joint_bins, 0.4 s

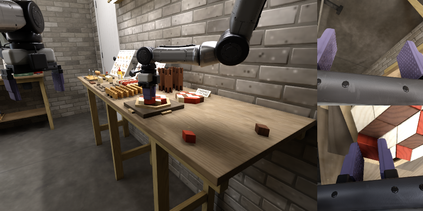R joints 12 19 -14 82 21 -91 3, 469 -301 73, 0 0 -100, 12 -99 0, 25. L joints 39 19 -54 85 41 -96 48, 517 106 178, 0 0 -100, 0 -100 0, 94. Torso joints 775. Base. Camera 0 294 274, 55 -78 -31, -82 -57 -3

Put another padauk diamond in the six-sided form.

129 127 127 121 127 134 127 1 128 128 128 128 128 128 128 255 128 128 128 128
